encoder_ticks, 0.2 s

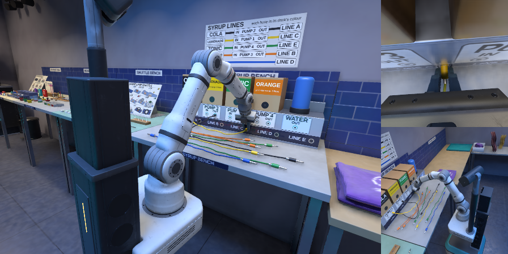R joints 1 26 94 10 31 -17, 719 10 52, 50 8 -86, 16 -99 0, 14. Torso joints 331. Base. Camera -331 -458 348, 72 64 -27, 67 -74 4
2058,2340,3117,2160,2399,1851,14,331,0,0,2048

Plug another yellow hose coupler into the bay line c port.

2058,2338,3119,2160,2400,1851,29,331,0,0,2048
